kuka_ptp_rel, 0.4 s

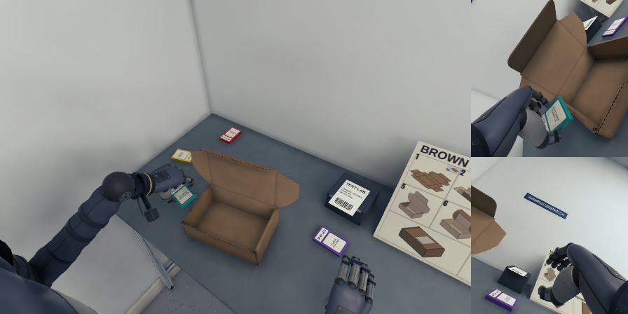R joints 17 70 -77 116 -79 -74 139, 459 -301 990, 89 8 -46, 46 -10 88, 46, tips 15 16 124, 21 77 125, 4 78 125, -13 78 122, -28 80 110. L joints 5 22 -16 126 12 -72 1, 501 180 983, 29 10 -95, -89 40 -23, 33, tips 14 -14 124, 15 -78 126, 6 -45 63, -10 -43 56, -22 -42 51. Torso joints 806. Base. Camera 112 -276 1655, 61 39 -69, 47 -88 -9

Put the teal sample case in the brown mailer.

R: PTP_REL {A1 0.01, A2 -0.10, A3 -0.02, A4 -0.17, A5 -0.03, A6 0.02, A7 0.05}
L: PTP_REL {A1 11.88, A2 -11.41, A3 -15.52, A4 -8.95, A5 -20.53, A6 -18.52, A7 15.78}
L: GRIP(17.1)
